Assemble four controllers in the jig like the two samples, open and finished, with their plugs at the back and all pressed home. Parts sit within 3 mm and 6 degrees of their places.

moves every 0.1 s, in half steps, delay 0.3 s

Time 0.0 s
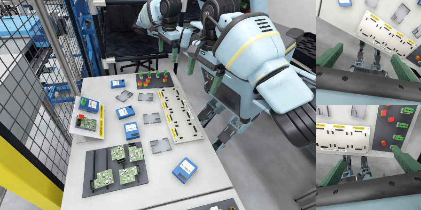C545 R511596438500600500450500586110e476578496 L537581363500600500450500586110e574556302

hold
B500501500
B500504500
B501508500
B501513500
B501517500
B501520500
B501523499
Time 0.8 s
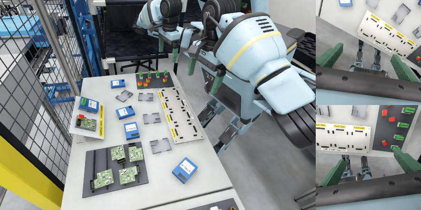C545 R512596437500600500450500586110e477578493 L538581362500600500450500587110e575556300

B502526499
B502530499
B502532500
B502534500
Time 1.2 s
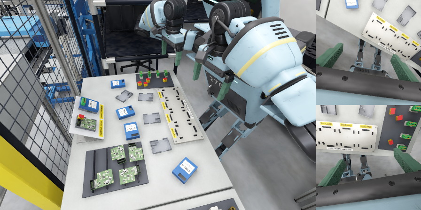C545 R516596428500600500450500587110e482578485 L542581353500600500450500587110e579556291

B502536500
B502537499
B502537499
B502538499
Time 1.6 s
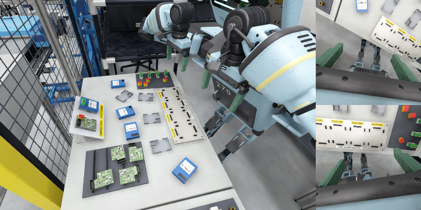C545 R523596415500600500450500587110e488578472 L548581340500600500450500587110e586556278

B503538500
B503538500
B502537499
B502535499
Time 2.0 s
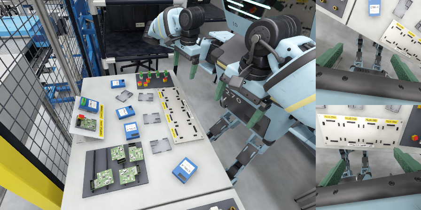C545 R530596401500600500450500587110e496578457 L556581326500600500450500587110e593556263

B502533500
B502531500
B502528499
B501525499
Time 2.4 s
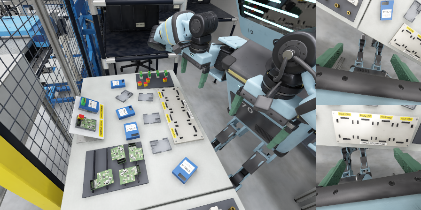C545 R537596387500600500450500587110e503578443 L563581311500600500450500587110e600556249

B501522500
B501518500
B501514500
B501511500
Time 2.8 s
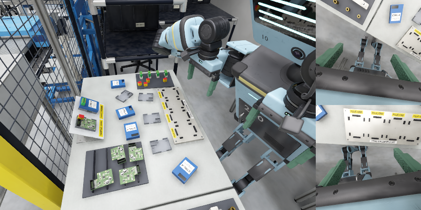C545 R542596376500600500450500587110e508578433 L568581301500600500451500587110e605556239

B501507500
hold
hold
hold
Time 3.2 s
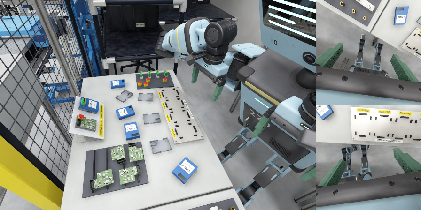C545 R545596371500600500450500587110e510578429 L570581296500600500450500587110e607556234

R496502503
R488508502500502500500e508498519
R467528508500508500500e517504546
R442550515500512500463e528510572
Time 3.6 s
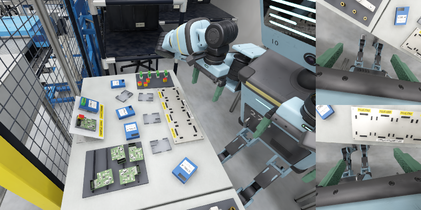C545 R545596371500600500450500587110e510578429 L570581296500600500451500587110e607556234

R415576522500516500500e534522583
R393592528498520500500e539540580 Le500500500
R382602532498522500500e536550564
R380604532500524502500e529544548
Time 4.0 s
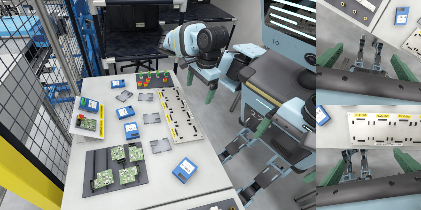C545 R535604373500600500456500590096e515581443 L570581295500600500451500587110e607556234

R389606529500522502500e522536533
R405604524500520502500
R432592517500514502500
R459576508498508502500
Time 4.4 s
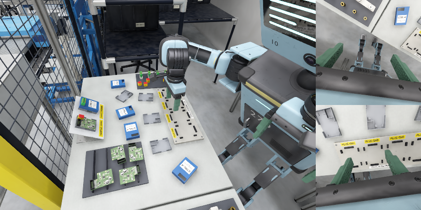C545 R510626379501600500472500596073e521590454 L570581296500600500451500587110e607556234

R478548502498504502500
R492524499
hold
R500502500
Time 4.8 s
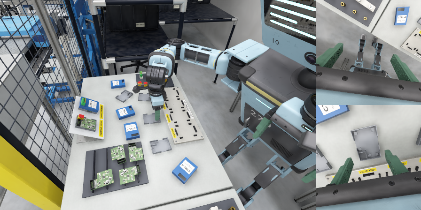C545 R497645382501600500481500598073e522595455 L570581295500600500451500587110e607556234

hold
hold
R500508500
R500518500500502500500
R500522500
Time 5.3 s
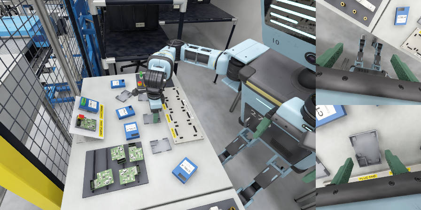C545 R497647382500600500481500598073e522595455 L570581295500600500450500587110e607556234

R502520500
R500516500
R500510500500500500477
hold
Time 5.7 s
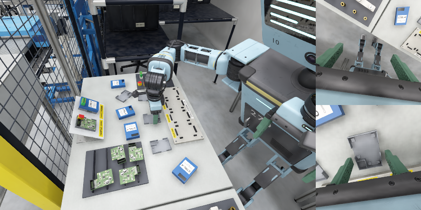C545 R497650382500600500482500598073e523597455 L570581295500600500451500587110e607556234

hold
hold
hold
R500488500
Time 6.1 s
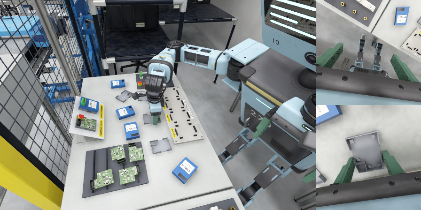C545 R497652382500600500482500598059e523597455 L570581295500600500451500587110e607556234

R500472502500504500500
R504456509500518500500
R508450519502536500500
R514464532500560500500
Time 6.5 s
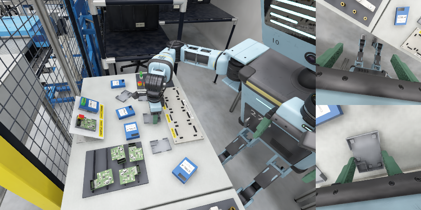C545 R497649382500600500483500599059e523596455 L570581295500600500451500587110e607556234

R520486541500582500500
R521498549500594500500
R521500549500598498500
R523500549500600498500
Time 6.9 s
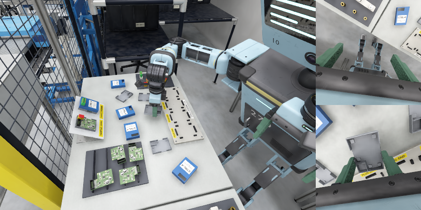C545 R500642388500600500526500597059e527593461 L570581295500600500451500587110e607556234

R523500549500600500500
R524500551502600500500
R524500551500600500500
R523500549500600500500
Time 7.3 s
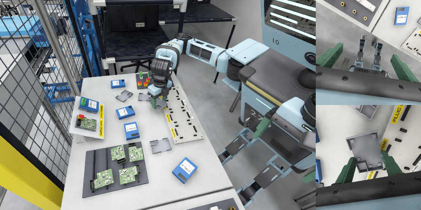C545 R504642399500600500585500553059e536591470 L570581295500600500451500587110e607556234

R524500551500600500500e553490533
R522500551500600500500e555494533
R522500551500600500500
R523498549500600500500
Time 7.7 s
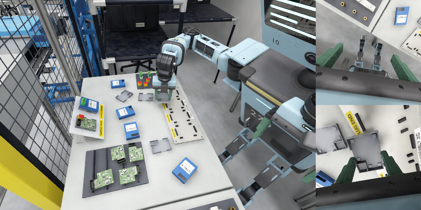C545 R509642410500600500598500481059e547587478 L570581295500600500450500587110e607556234

R525502548500598498500
R520500543500588500500e552488517
R515504538502572500500e541494513
R511510524502548500500e523498506
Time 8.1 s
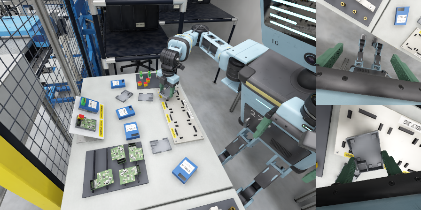C545 R514642421500600499559500419059e560584484 L570581295500600500451500587110e607556234

R504516511500524500500
R501516504500510500500
R500510500
hold
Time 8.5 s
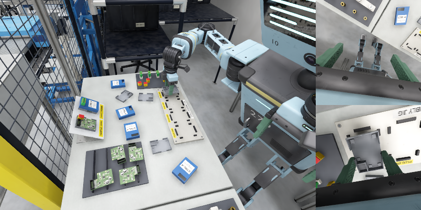C545 R517644427500600500524500403059e566583486 L570581296500600500451500587110e607556234

hold
hold
R500504502
R500508502
R500510502
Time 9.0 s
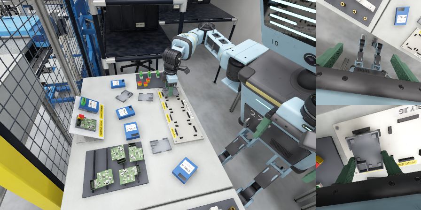C545 R517645427500600500522500403059e566583485 L570581295500600500451500587110e607556234

R498510500
R498510500
R500510500
R500510500
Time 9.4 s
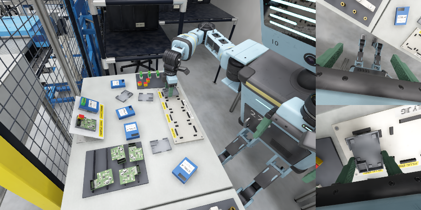C545 R517647427500600500522500403059e566583485 L570581295500600500451500587110e607556234

R500508500
hold
hold
R500500500
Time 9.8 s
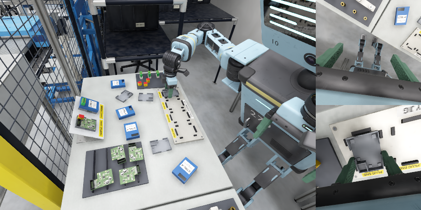C545 R517649427500600500522500403059e566583485 L570581295500600500451500587110e607556234

hold
hold
hold
R500500500500500500514
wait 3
R500496500
R498486498
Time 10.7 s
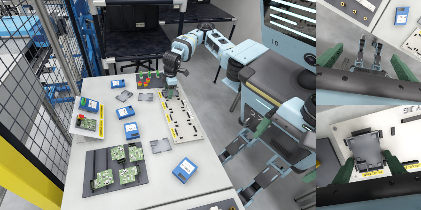C545 R517649427500600500522500403073e566583485 L570581295500600500450500587110e607556234

R491474498500498500500
R479464498500494500500
R461466497500486500500
R434480496500476500500
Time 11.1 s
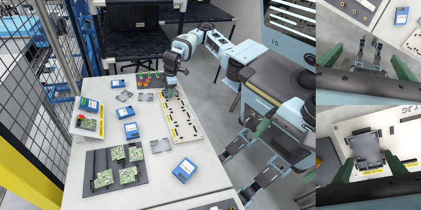C545 R516646427500600500523500403073e566583485 L570581295500600500451500587110e607556234

R414496498500468500500
R404502497500464500500
R400502498500464500500
R400504498500464500500
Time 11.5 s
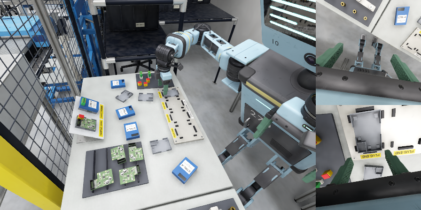C545 R503641426500600500539500408073e556585482 L570581295500600500450500587110e607556234

R398506496500464502500
R398510496500462502500
R400514496500462502500
R406516495500466502500e437512446
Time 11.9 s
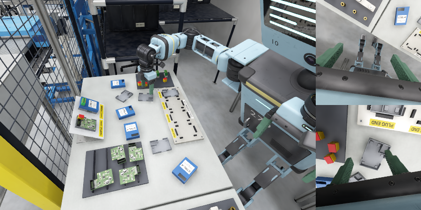C545 R481642425501600500562499422073e541590473 L570581295500600500451500587110e607556234

R418516497500470502500e448506451
R439512499500478502500e462508460
R463512499502486502500
R482506499
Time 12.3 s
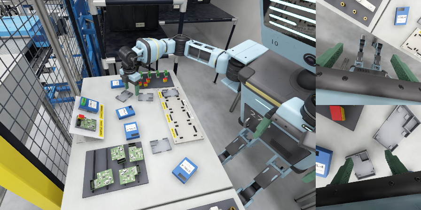C545 R461645424501600499580499440073e528593462 L570581295500600500450500587110e607556234

R494502501500498502500
hold
hold
hold
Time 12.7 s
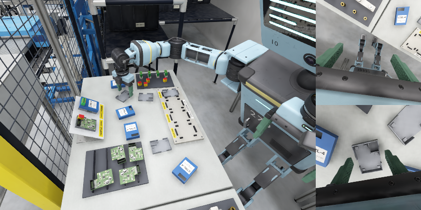C545 R456647424500600500584500446073e525594458 L570581295500600500451500587110e607556234

R500508502
R500516502
R502522502
R502522502
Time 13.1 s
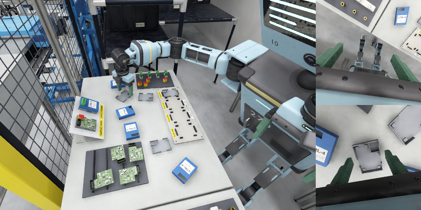C545 R456647424500600500584500446073e525594458 L570581295500600500451500587110e607556234

R500516502
R498508500500500500477
R500504500
hold
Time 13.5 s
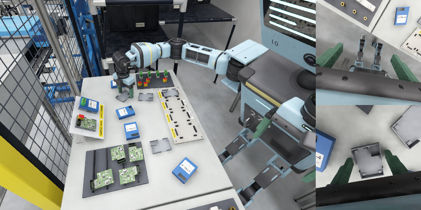C545 R456652424500600500584500446073e525595458 L570581295500600500450500587110e607556234

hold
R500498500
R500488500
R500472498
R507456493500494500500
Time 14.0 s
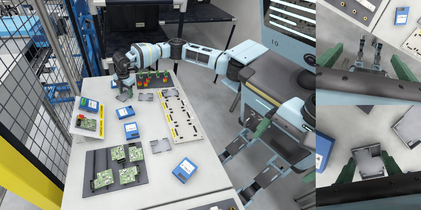C545 R456652424500600500584500446059e525595458 L570581295500600500450500587110e607556234

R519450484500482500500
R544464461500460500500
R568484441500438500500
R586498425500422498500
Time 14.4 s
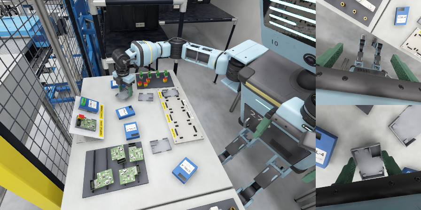C545 R457645423500600500586500449059e526594459 L570581295500600500450500587110e607556234

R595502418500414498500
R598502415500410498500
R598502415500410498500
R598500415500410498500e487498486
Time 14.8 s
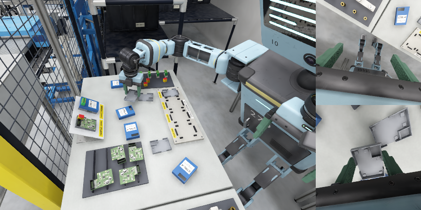C545 R473642410500600500600500495059e529593463 L570581295500600500451500587110e607556234

R598500415500410498500
R598498415500410498500
R600502414500410498500
R600502412500410498500
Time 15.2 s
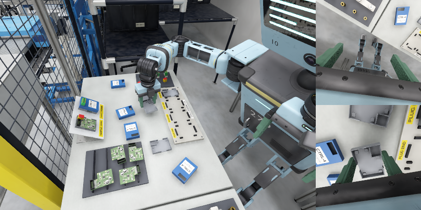C545 R494642392499600500581500559058e527593461 L570581296500600500451500587110e607556234

R598502413500412498500e450510430
R591502420500418498500e451506424
R579504431500426498500
R554512453500450498500
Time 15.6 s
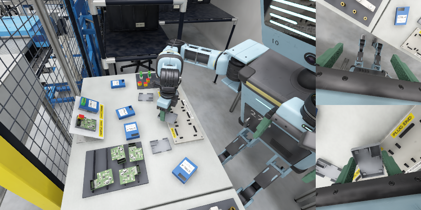C545 R516642374500600500526500597058e518596448 L570581296500600500451500587110e607556234

R528518477498474500500
R511516492498490500500
R504510497
hold
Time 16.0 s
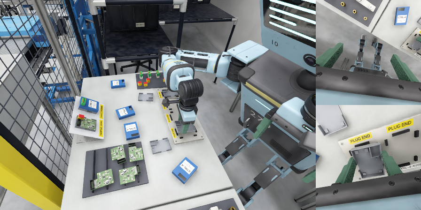C545 R531644362500600501480499598058e512598436 L570581295500600500451500587110e607556234

R498500500500500500500
R498500500
hold
hold
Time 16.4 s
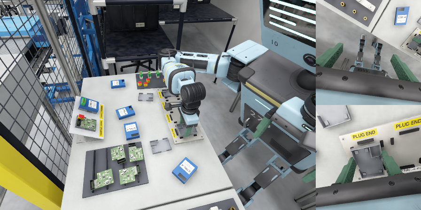C545 R532646361500600500478500597058e512599435 L570581295500600500451500587110e607556234

R500500502501500494500
R500502502502500489500
R500506502
R500510500
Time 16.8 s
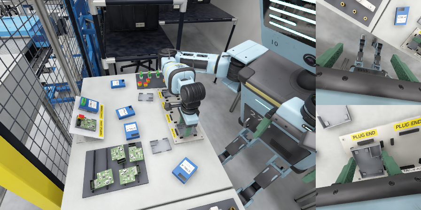C545 R531646361502600500477500597058e512599436 L570581295500600500450500587110e607556234

R500510500
R500510500
R500508500
R500506500
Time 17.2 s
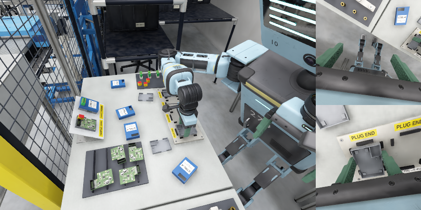C545 R531647361505600501478500597058e512600436 L570581295500600500450500587110e607556234

hold
hold
R500500500
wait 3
R500500500500500500515
hold
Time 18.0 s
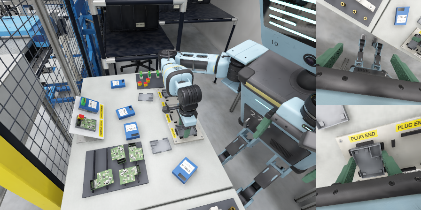C545 R531648361504600501478500597058e512601436 L570581295500600500451500587110e607556234

hold
hold
R500496500
R500484500
R493470497500506500500
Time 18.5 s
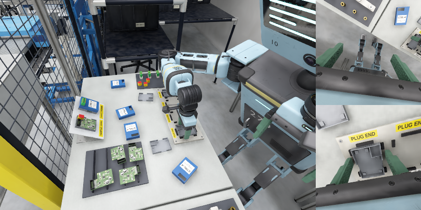C545 R531648361504600501478500597073e512601436 L570581295500600500451500587110e607556234

R480456491500518498500
R458454483500534498469
R428474475498556500500
R404492465496576501500
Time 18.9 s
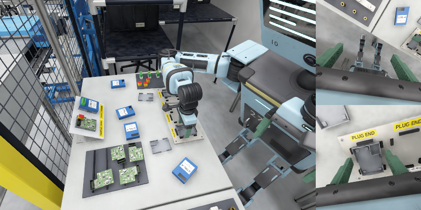C545 R530644361505600501481500598073e512598435 L570581295500600500451500587110e607556234

R389500459496588501500e491498475
R380504457496594501500e488494468
R378508457494596503500
R381510459497594505500
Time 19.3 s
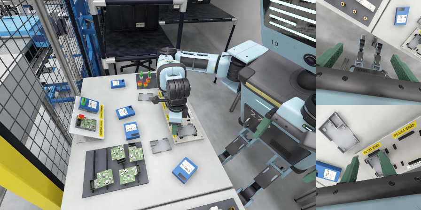C545 R514639354505600497527502596042e510597431 L570581296500600500450500587110e607556234

R389510461497588507500
R406512466497574507500
R433512476499552504500
R457508486498532502500
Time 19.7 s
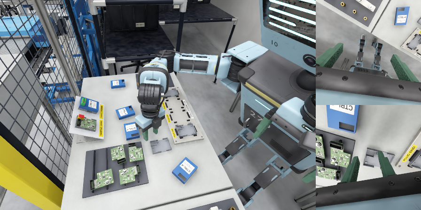C545 R488640345500600493583504556042e508597421 L570581296500600500451500587110e607556234

R479504494498516502500
R494502499
R500502500
hold
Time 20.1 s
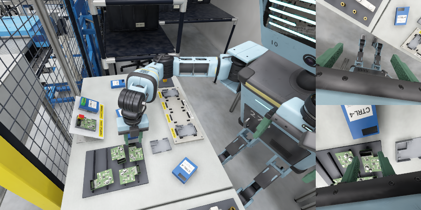C545 R475642340495600492597506524042e507598415 L570581295500600500451500587110e607556234

hold
R500500500506500497500
R500502500509502494500
R500506498511502492500
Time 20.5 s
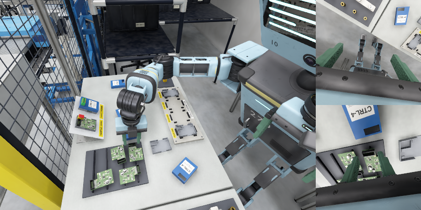C545 R475642340494600492597507523042e507598415 L570581295500600500451500587110e607556234

R500510500509500492500
R500516500506500497500
R498520502
R500516500
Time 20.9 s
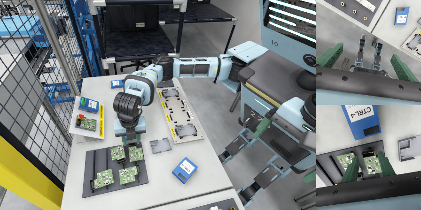C545 R475643340499600499597501523042e506597410 L570581295500600500450500587110e607556234

R500510500500500500478
hold
R500502500
hold
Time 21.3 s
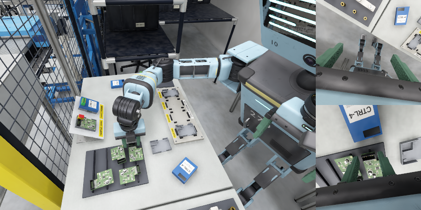C545 R475647340500600501597500522034e506599410 L570581295500600500451500587110e607556234

hold
R500498500
R504494501500496500500
R520484507500482500500
R541474513500464500500
R571470521500440498500
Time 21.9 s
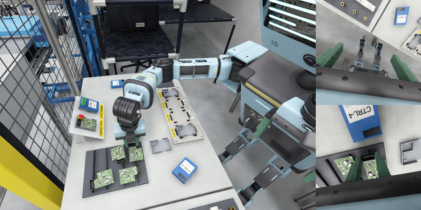C545 R475646340500600501597500523030e506598410 L570581295500600500451500587110e607556234

R595470529500420498500
R610478535500408498500
R617488537500402498500e512492553
R619498537502398498500e512496545
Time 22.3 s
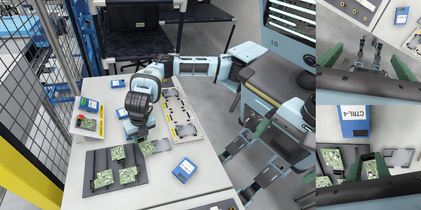C545 R489640345499600500579501561030e507597419 L570581295500600500451500587110e607556234

R614500536502400498500e511498537
R601502532502412498500
R584506527502428498500
R556512518500454498500
